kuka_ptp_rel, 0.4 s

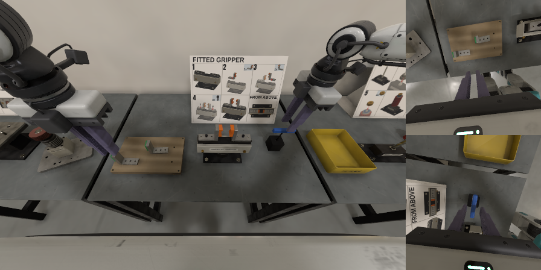R joints 119 52 -124 97 -74 78 -52, 479 -312 1000, 0 0 -100, -100 1 0, 40. L joints 99 63 -80 129 -75 102 -113, 333 247 1058, 0 0 -100, -1 -100 0, 16. Torso joints 400. Base. Head 0 52. Camera 145 0 1362, 62 0 -79, 0 -100 0

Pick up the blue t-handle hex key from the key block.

R: PTP_REL {A1 -1.58, A2 0.10, A3 -0.40, A4 0.58, A5 -1.18, A6 -1.74, A7 0.83}
R: GRIP(43.7)
